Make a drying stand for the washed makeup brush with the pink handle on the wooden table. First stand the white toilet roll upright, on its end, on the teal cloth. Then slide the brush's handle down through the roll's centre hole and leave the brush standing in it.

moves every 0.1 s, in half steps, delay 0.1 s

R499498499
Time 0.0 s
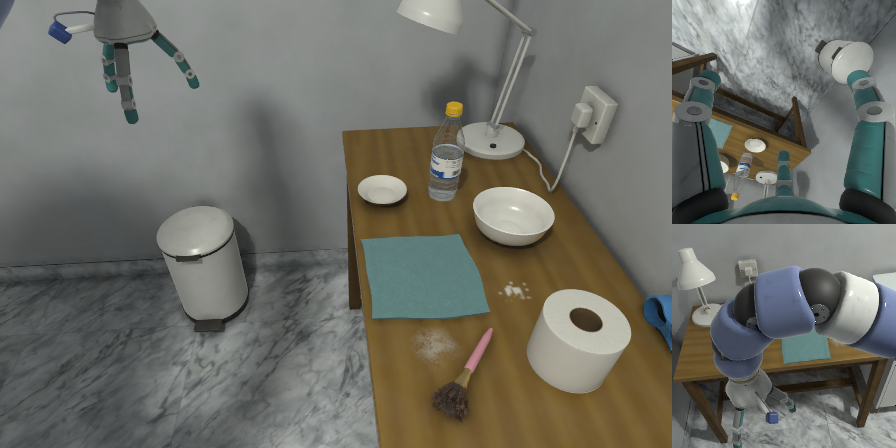C540 R422576432500600500496500600142t500418647i571541647m429541647e419513368

R504498498500502500500
R511498497501506499500
R534498493503516497500
R559500489503528494500
R593500484504542493500
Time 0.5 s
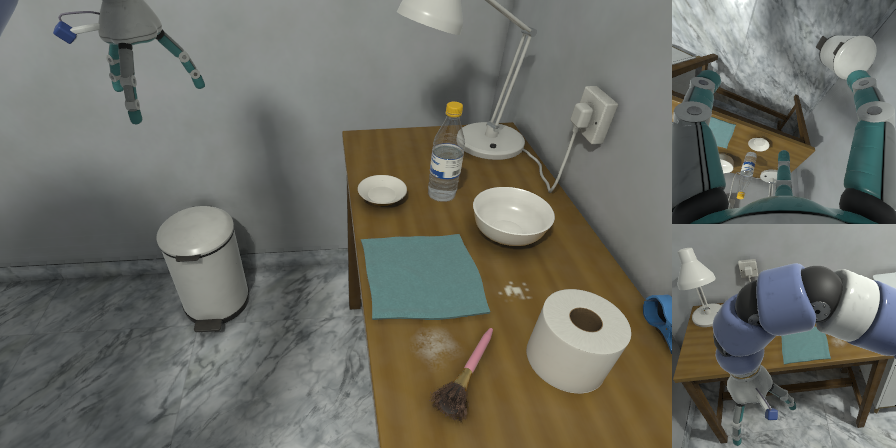C540 R426576432501600501502499600142t500418647i571541647m429541647e420513367

R618500478505554491500
R636500470508564491500
R641500467509568490500
R644502461512570490500
R645504456514570488500
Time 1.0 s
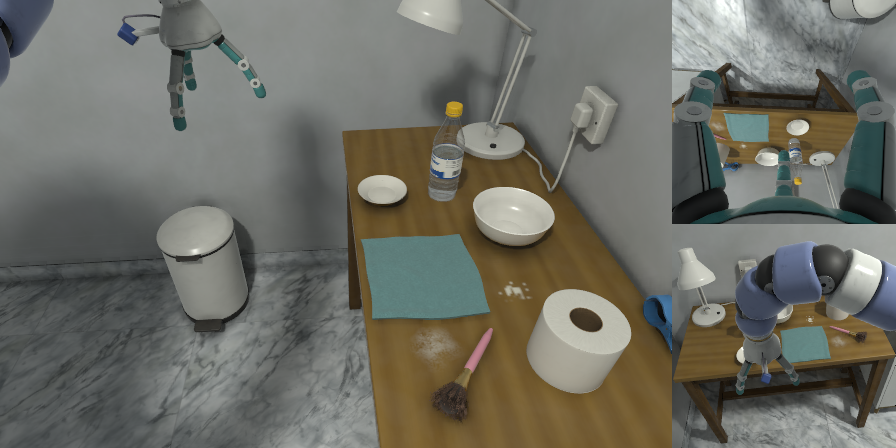C540 R454576426508600503544494589142t500418647i571541647m429541647e432513361

R643506449515570489500
R642508445517568491500
R640510441518568492500
R637514436518570492500
R633518432520570493500
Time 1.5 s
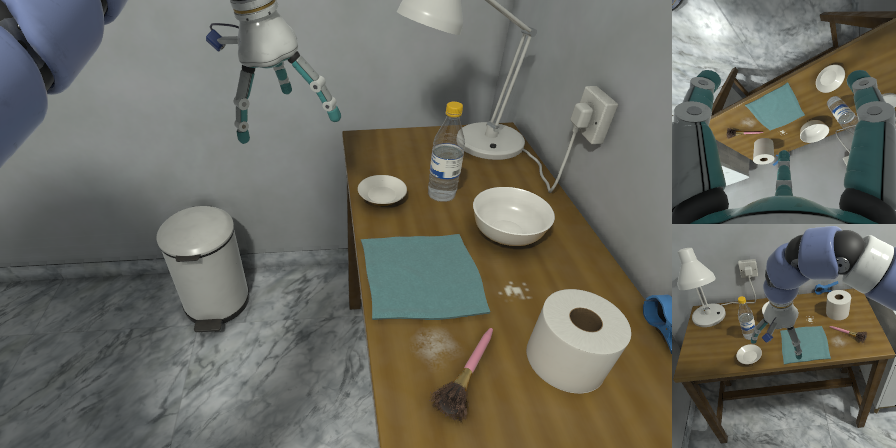C540 R487578415518598508583481553142t500418647i571541647m429541647e447517350

R630522426522570493500
R628524422524570495500
R626524418525570493500
R622530416527570495500e548566435
R619534414527570495500
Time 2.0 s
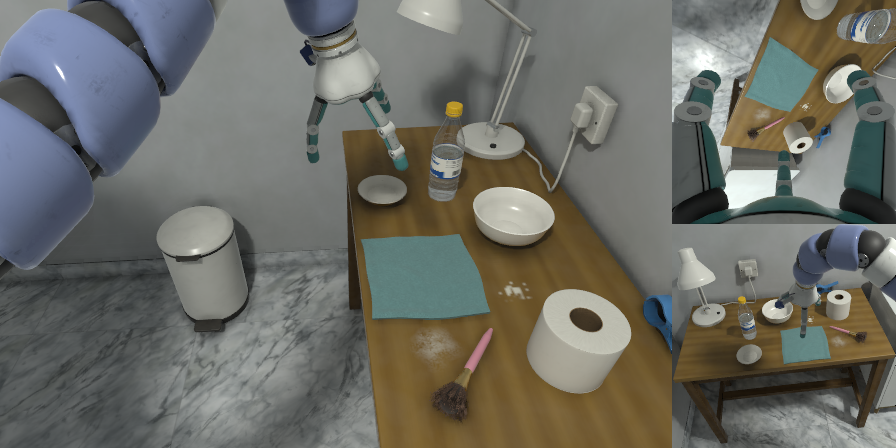C540 R516583398527595512596473498142t500418647i571541647m429541647e460528337

R615538410530572497500
R612542407531572496500
R610548403532572497500
R607550400535572497500
R600558399537572498500
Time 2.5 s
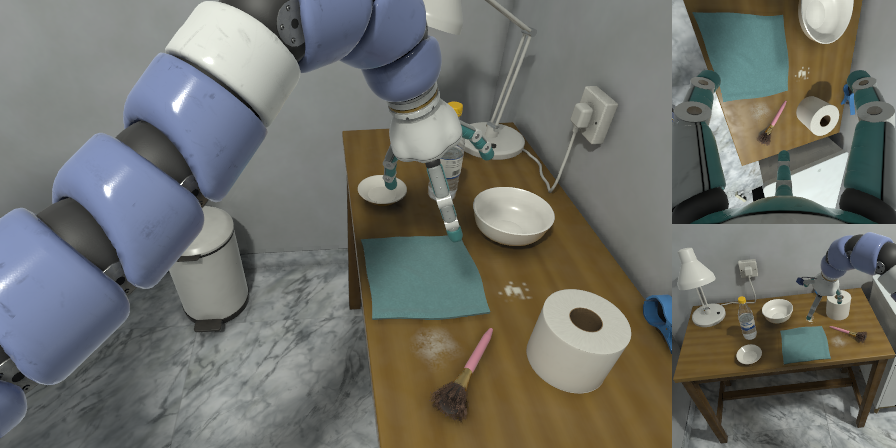C540 R542592377537592516579479442142t500418647i571541647m429541647e469545324

R596562398540572498500
R586574400540572501500
R582576401543574501500
R572582409543572501500
R563580419544568499500
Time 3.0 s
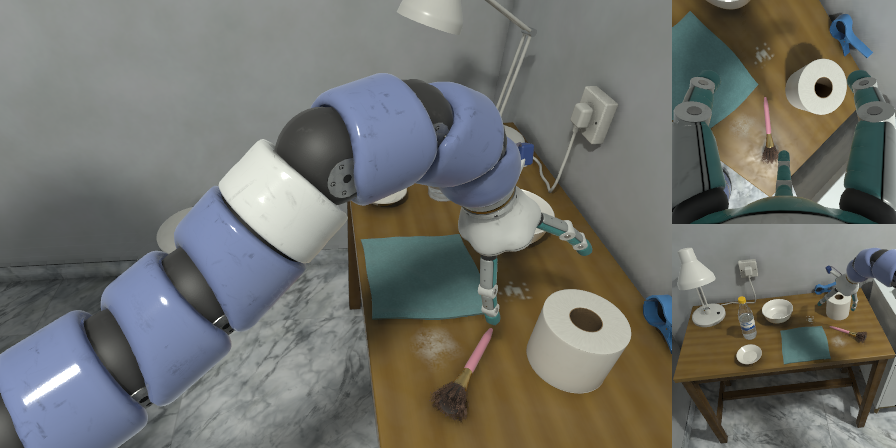C540 R563608355546586521535504406142t500418647i571541647m429541647e474567313

R548572435540558501500
R536562452533548500500
R520540472523532499500
R509520487
hold
